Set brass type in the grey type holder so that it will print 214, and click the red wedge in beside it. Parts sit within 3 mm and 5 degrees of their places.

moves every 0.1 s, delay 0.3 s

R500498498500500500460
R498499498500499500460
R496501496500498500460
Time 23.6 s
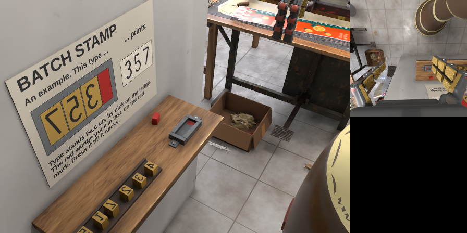C541 R572588437500600500447499415132e581444364

R488506490500494500500
R477511483500488500500
R467516477501482500460
R460520473501479501460
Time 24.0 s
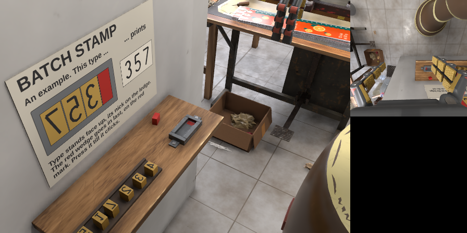C541 R570590436500600499451499413127e580444364

R456522471500478501460
R455522470499477501460
R455522471500477501460
R456523471500477501461
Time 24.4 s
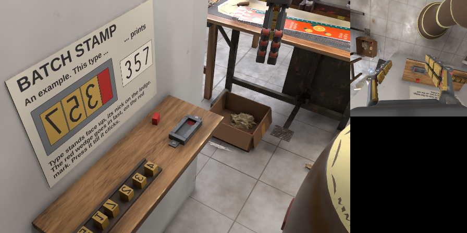C541 R553598425500600500478500402092e572446363

R457523471500477501500
R458522471500477501500
R458522471499477501500
R457521472500477502500
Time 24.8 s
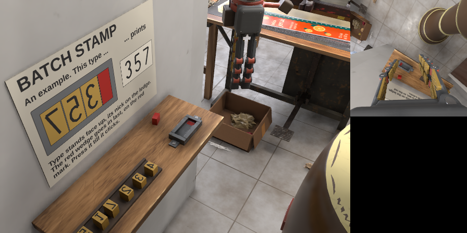C541 R534609414501600500512500401055e560451364

R457522472500477502500
R457522471500477501500
R457522472499477501500
R458522473499477501500
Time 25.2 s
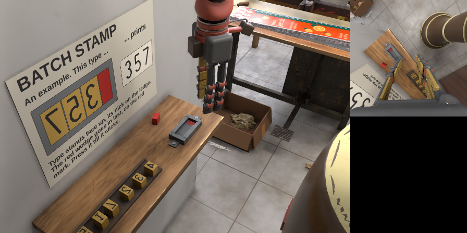C541 R515619402501600500545499411044e547457362

R460521474500478501500
R462520474500479502500
R469516479500483502500
R480510486500489501500
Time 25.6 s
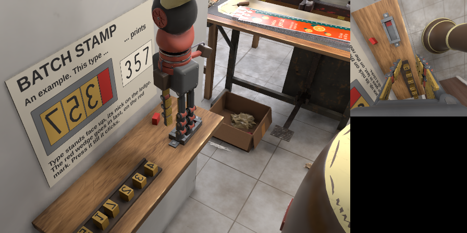C541 R497629390502600499572499430044e532466359

R490504493499495501500
hold
R501499501
R501499501500500501500
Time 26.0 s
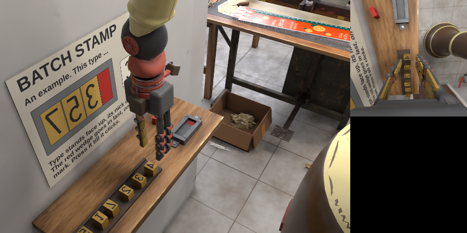C541 R487634384501600500583499444044e525470357

hold
hold
hold
hold
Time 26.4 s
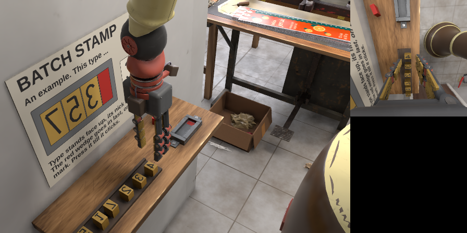C541 R487635384500600499583500444044e525471357

hold
R502497500
hold
R502498500
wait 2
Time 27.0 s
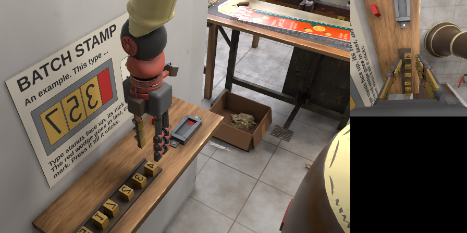C541 R487634384500600499583500444044e525470357

R501499500
R501501499
R501506499
R500511500
R500517501
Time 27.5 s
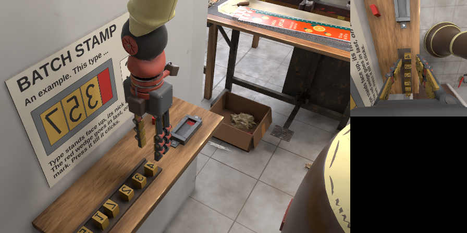C541 R487634384500600499583500444044e525471357

R499521502
R500522501501500500500
R500521500
R500518500
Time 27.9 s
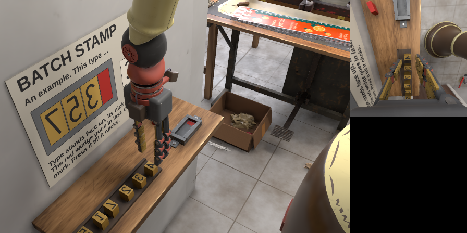C541 R486641384500600499583499444044e521477359

R501514499
R500507499
R501503499
hold
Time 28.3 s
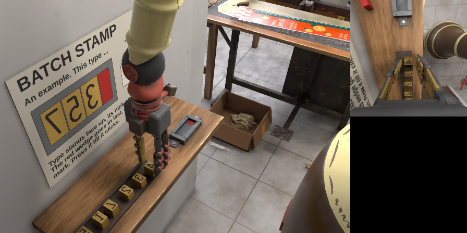C541 R486650384501600500583499444044e518484361

hold
hold
R501499500500500500479
hold
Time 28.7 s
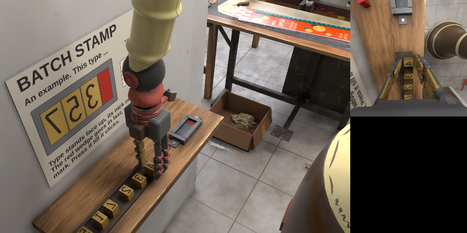C541 R486652384500600500583500444044e518485361

hold
hold
R501498499
hold
hold
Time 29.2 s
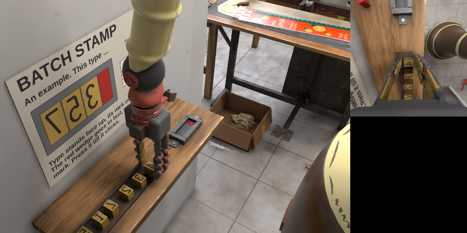C541 R486652384501600500583500444038e517485361

hold
R501496500
R501492500500500500493
R501483501500500500504
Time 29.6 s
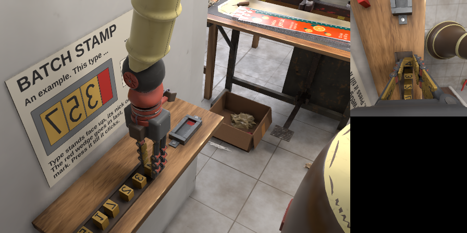C541 R486652384501600500583500444028e517485361

R502473503
R506471509
R512479518
R518490529
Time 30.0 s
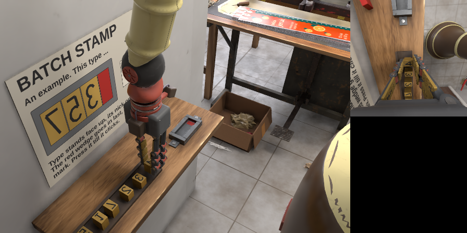C541 R486646384500600500583500444028e520479360

R524498538
R527501543
R528501544500500500500
R526500541
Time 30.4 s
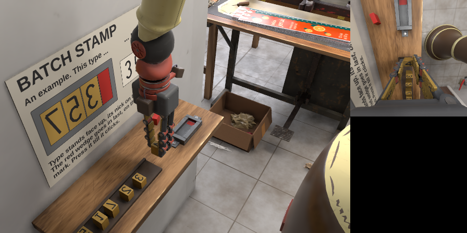C541 R493641396500600499583499445028e527476366

R522500537
R516502527
R509505516
R504506507
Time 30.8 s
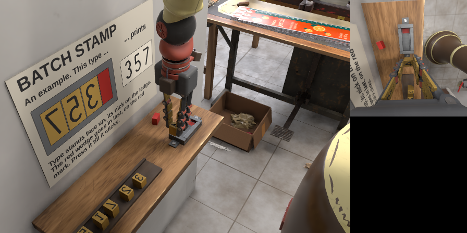C541 R503642413500600499583499445028e534479377

R502505501
R500502499
R501501498
hold
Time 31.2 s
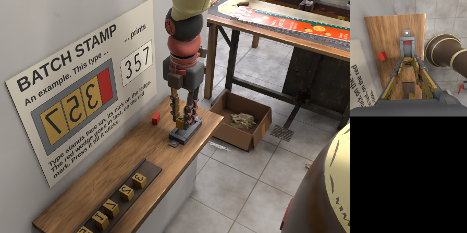C541 R506645419501600499583499445028e535482380

hold
hold
hold
hold
R499498498
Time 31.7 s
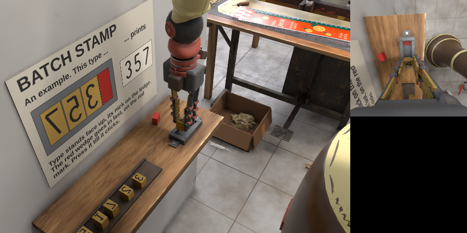C541 R506646418501600499583499445028e535482380

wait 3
R500499499
R499501498500501501500
R499502498
R499502498
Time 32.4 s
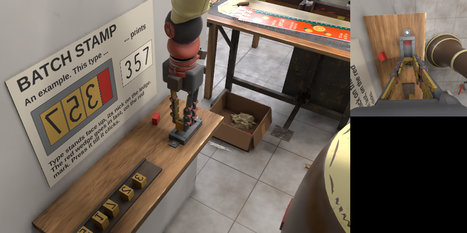C541 R506646418501600499583499445028e535483380

R499502498
R500502498
R501502499
R500502500
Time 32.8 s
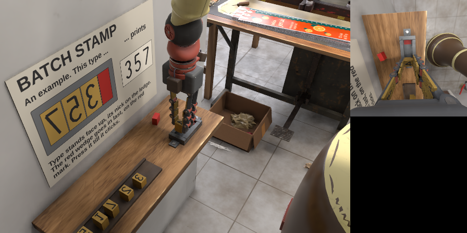C541 R505647418500600499583500444028e534484381

R499501499
R499501499
R499501499
R499502499
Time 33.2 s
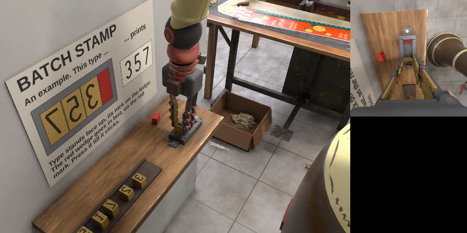C541 R505649418500600499583500444028e534485381

R499504499
R500498499
R500498500
hold
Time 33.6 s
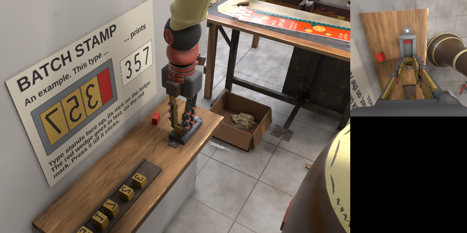C541 R505650418500600499583500444028e533486381

hold
hold
hold
hold
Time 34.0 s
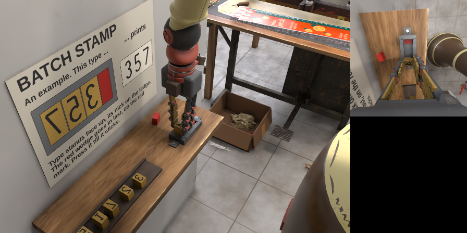C541 R505650418500600499583500444028e534486381

R499497500
R499495500
R500493499
R501494498
R501495500
R502497501
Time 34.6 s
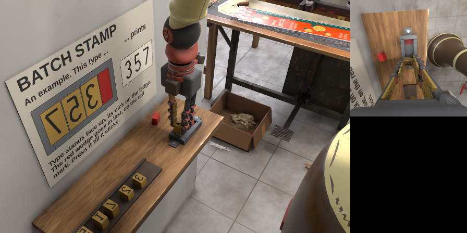C541 R504649418500600499583500444028e534485381

R502498501
hold
hold
hold
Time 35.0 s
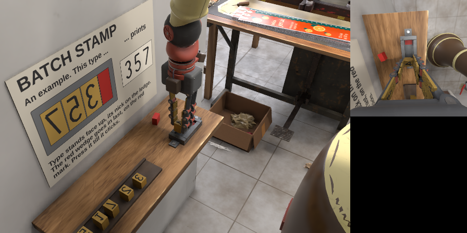C541 R505648419500600499583500444028e534485381

hold
R502500498500500499500
R503501497
R502501497
R502501498501500500500
R501502499
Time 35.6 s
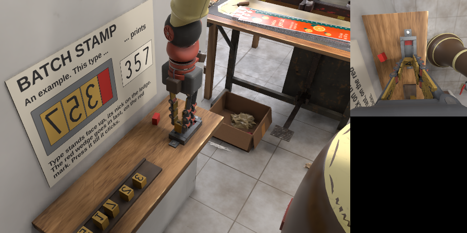C541 R505649418501600499583499444028e534485381

R500502499
R498501499
R498500499
R500501498
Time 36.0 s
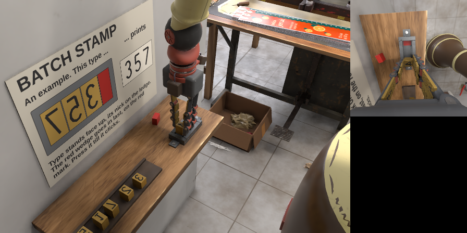C541 R506650418501600500583499444028e534486381

R500502498
R500503498
R499502498
R500501499
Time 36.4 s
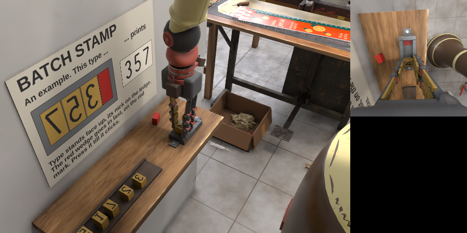C541 R505651418501600500583499444028e533487382

hold
hold
R500501499500500500516
R500500499
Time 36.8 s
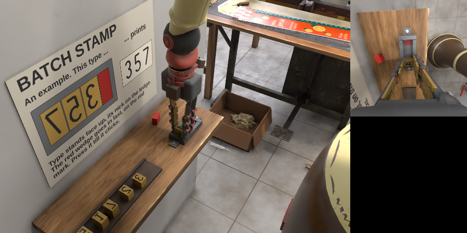C541 R505652418501600500583499444028e533488382

hold
R500499499
R501497498
R502496498
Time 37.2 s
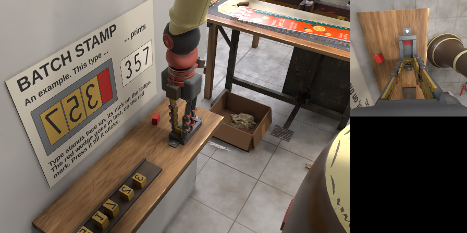C541 R505652418501600500583499444030e533488382

R502492498
R501487498
R500480499500501500500
R499477497500503500500
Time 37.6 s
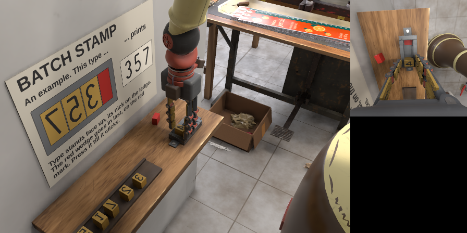C541 R505652418501600500583499444044e533487382

R495482491500510500500
R490491483500519500500
R484497475500531500500
R479499469500541500500
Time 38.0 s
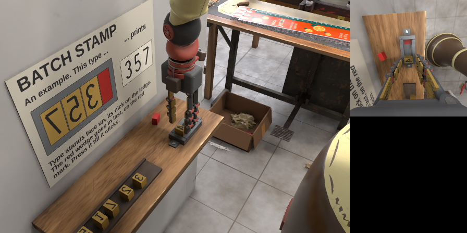C541 R505644417500600500581500441044e534481378

R476499463500547500500
R474499460500550501500
R475499459500550501500
R477499459499550501500
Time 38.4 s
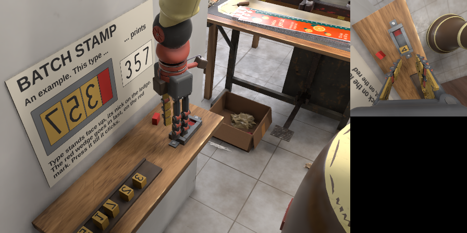C541 R497643406501600500543500409044e528479371

R477499459499550501500
R477499460499550500500
R476498462499550500500
R475498463500550501500
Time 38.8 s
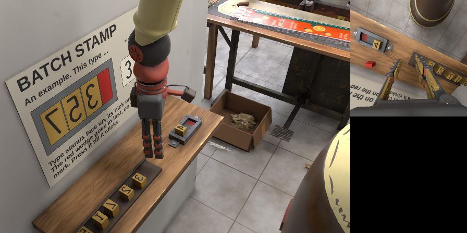C541 R486644389500600500470500405044e520479360

R474500463500550501500
R475501463499551501500
R476499463499551501500
R477498463499550501500
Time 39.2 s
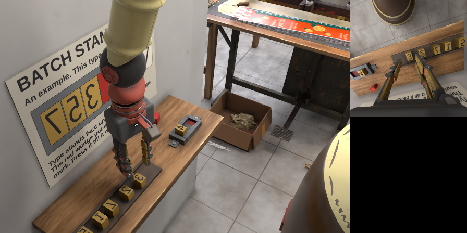C541 R475644373500600501414501450044e513479349

R479498465499546501500
R481498470499540501500
R486498479500528501500
R493498488500517501500
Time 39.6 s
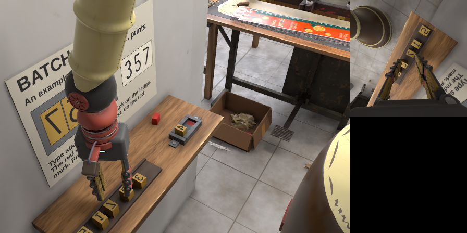C541 R465644356500600501402500521044e507480339

R498499495499508500500
hold
R501499500
hold
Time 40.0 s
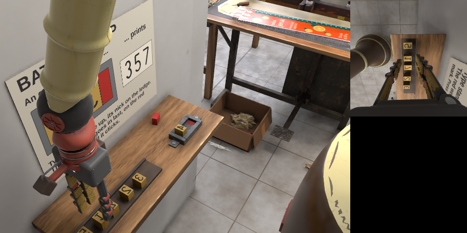C541 R459644348500600501417499555044e505481335

hold
R502498500
hold
R503498502
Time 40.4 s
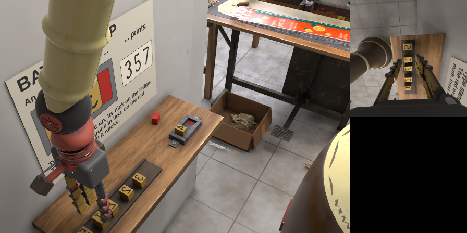C541 R459644348500600500417500556044e505481335

hold
hold
hold
R502501500500500501500
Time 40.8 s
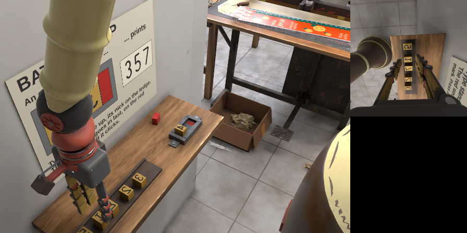C541 R459644348500600500417500556044e505481335

R502505500
R503512500
R501517500
R502514500
R502508500
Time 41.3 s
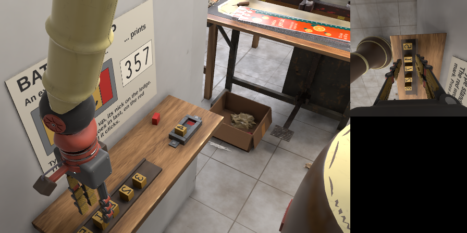C541 R460646348500600500417499556044e504483335

R502502500
hold
hold
hold
